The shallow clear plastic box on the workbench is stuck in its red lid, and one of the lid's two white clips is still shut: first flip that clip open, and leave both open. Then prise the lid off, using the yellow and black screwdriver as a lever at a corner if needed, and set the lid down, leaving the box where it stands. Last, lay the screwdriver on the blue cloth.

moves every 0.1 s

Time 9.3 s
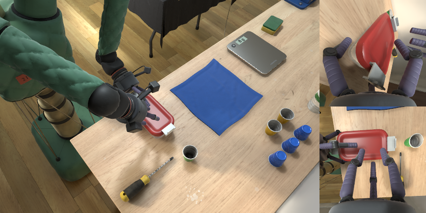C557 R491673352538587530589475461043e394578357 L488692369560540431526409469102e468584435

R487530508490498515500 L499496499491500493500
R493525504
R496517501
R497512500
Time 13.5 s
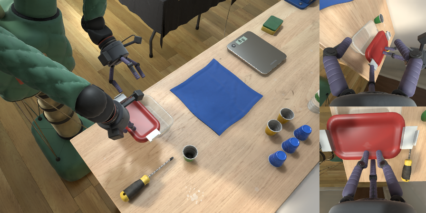C557 R473678343526594522592483465021e387573353 L480666381556552435532414459102e454552449

R458516474 L505462454511512520500
R468525479 L504473446509512519500
R479537487 L501482456507510514500
R488544493 L499490473
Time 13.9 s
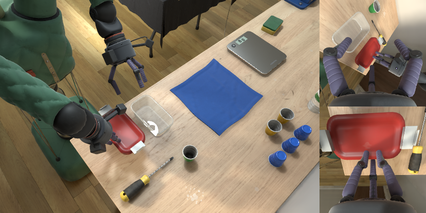C557 R462685336526594523592483466021e382574347 L482656366536568436542427447102e448541451

R494539498
R497528500
R498516501
R499509501
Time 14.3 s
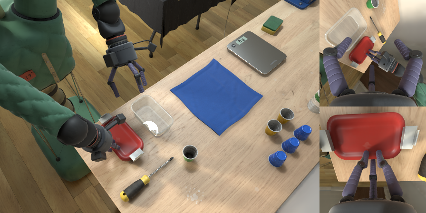C557 R461695335525594523592483466021e383580345 L482655364532570436543429444102e447541451

R499504500500501500500
hold
hold
hold
R498500501500500500515
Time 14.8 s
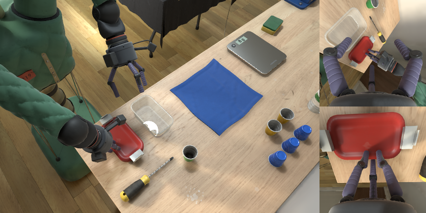C557 R461696335526594522592483465021e383581345 L482655364532570436543429444102e447541451

hold
R498499501
hold
R498498501
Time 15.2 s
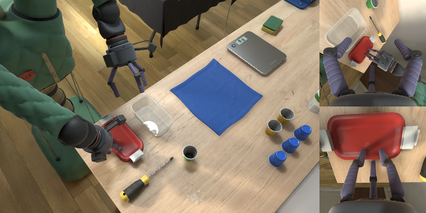C557 R461696335526594522592483465036e383581345 L482656364532570436543429444102e447541451

R499496501
R499491501
R498485500
R494470497
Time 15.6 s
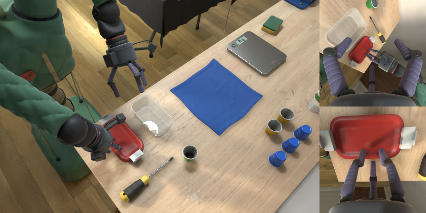C557 R461695335526594522592483465036e383580345 L482655364532570436543429444102e447541451

R489456492 L499498497500500501500
R481450487 L499498478502502505500
R472452483 L498499456504505510500
R462461478 L497502438506507514500
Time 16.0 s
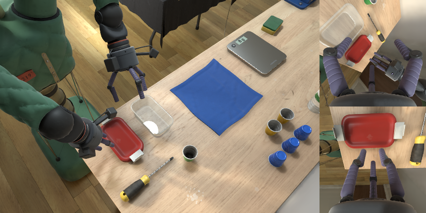C557 R455680332526594522592483465036e377570346 L482656356526573437546433442102e448542448

R455469473 L496504429508508516500
R449474471 L495507428509507516500
R447476470 L495508428510506515500
R445477470 L493511428510505515500
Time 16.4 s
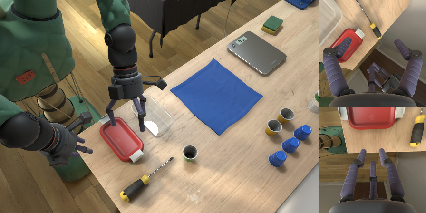C557 R441672322526594522592483465036e365562343 L481659334509582443552448432102e451549432

R445477470 L493513429512504514500
R445478470 L493516435515501510500
R449478472 L495517443519499505500
R462484480 L496518453522497500500
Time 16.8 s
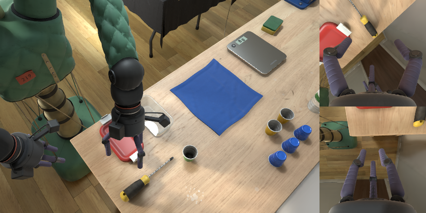C557 R424666313526594522592483465036e352556340 L480664313498591458555466424102e451564413

R478490489 L498519462523496496500
R490495496 L499520473524496493500
L500519482522497492500
R499498501 L500514491517497494500
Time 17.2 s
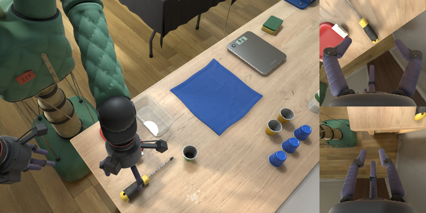C557 R421664311526594522592483465036e348554340 L480670304504598482556483419102e445582394

L499507498
L499501501504499498500
hold
hold
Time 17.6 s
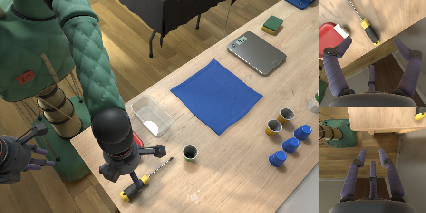C557 R420664311526594522592483465036e348554340 L479672303506599488557486419102e442590389

L500499502
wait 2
L500499503
R501498502 L501499504
hold
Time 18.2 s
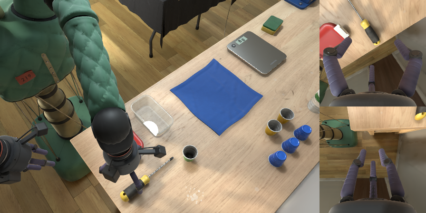C557 R421664311526594522592483465036e348554340 L480672303507599488557486419102e442590390

L500498504
L500498503
hold
hold
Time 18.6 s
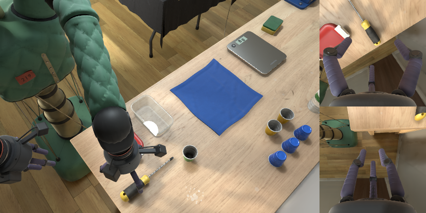C557 R421664311526594522592483465036e349554340 L480672304507599488557486419102e442589390

L499508503500501500466
L499518504
L499531504
L499539503
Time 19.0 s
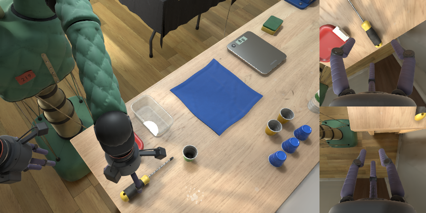C557 R421664311526594522592483465036e349554340 L480676304506599488556487418090e443591390

L499543502
L499543501
L500538500
L501533499
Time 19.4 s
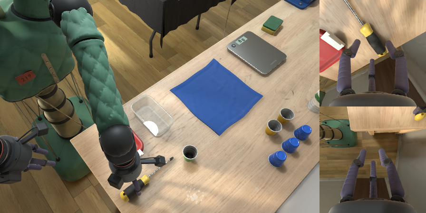C557 R421664311526594522592483465036e349554340 L480691304506599488556487418068e443601388

L501525500
L500518500
L500510501
hold
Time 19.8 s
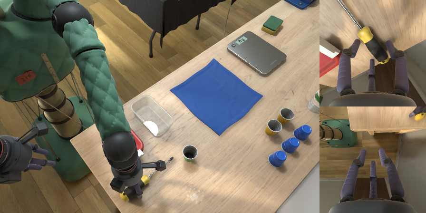C557 R421664311526594522592483465036e349554340 L480698303506599488556487418068e442608387

hold
hold
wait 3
L498498503
hold
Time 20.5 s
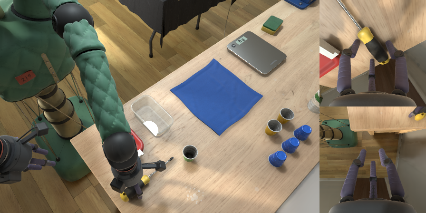C557 R421664311526594522592483465036e349554340 L480698303506599488556486418068e442608387

L498497502
hold
L499498502
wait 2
L499499503500500500461
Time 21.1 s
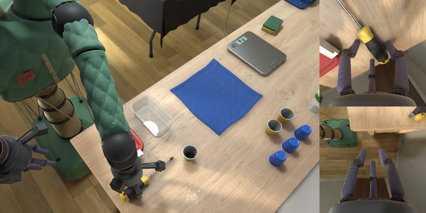C557 R421664311526594522592483465036e349554340 L480698303506599488556486418068e442608387

hold
hold
hold
hold
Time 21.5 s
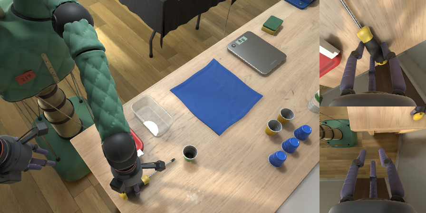C557 R421664311526594522592483465036e349554340 L480698303506599488556487418045e442608387

hold
L499497502
L499494502
L499487502
L500478502
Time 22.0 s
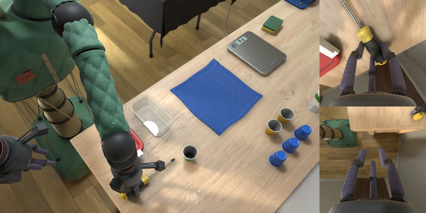C557 R421664311526594522592483465036e349554340 L480697303506599488556487418044e442607387

L500467502
L500458503
L500450503
L499449503
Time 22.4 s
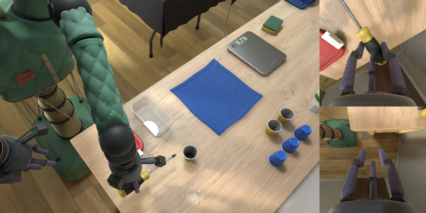C557 R421664311526594522592483465036e349554340 L480686303507599488556486418044e442599388

L499460502
hold
L499489502
hold
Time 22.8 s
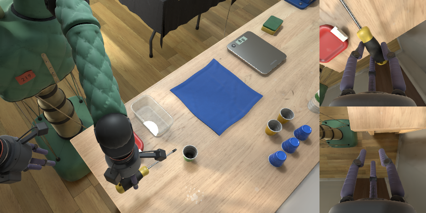C557 R421664311526594522592483465036e349554340 L480677303506599488556487418044e442593389

hold
hold
L513492519
L526488536
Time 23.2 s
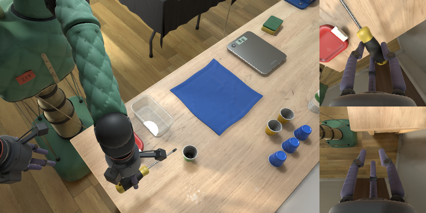C557 R421664311526594522592483465036e349554340 L480676304506599488556487418044e442592389

L538487551
L542491557
R501498502 L543496559
L544498558500500500500
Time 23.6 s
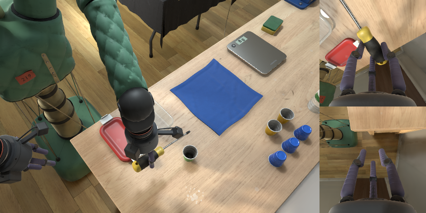C557 R421664311526594522592483465036e349554340 L493674320506599488556486418044e451581401

L544499558
L544498559
L544499559
L544499559
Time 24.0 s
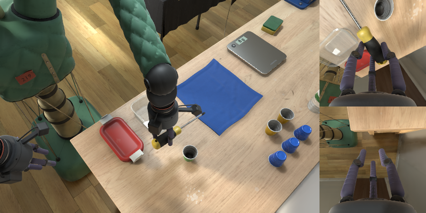C557 R421664311526594522592483465036e349554340 L506674337506599487556486418044e459576412

L544499559
L544499559
L544498559
L544498558
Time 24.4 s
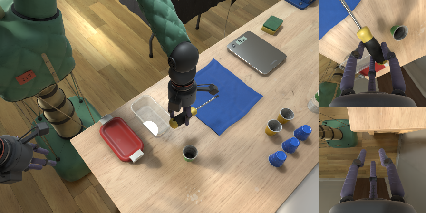C557 R421664311526594522592483465036e349554340 L519674353506599487556486418044e466574423

L544498558
L542500557
L540503553
L536509548
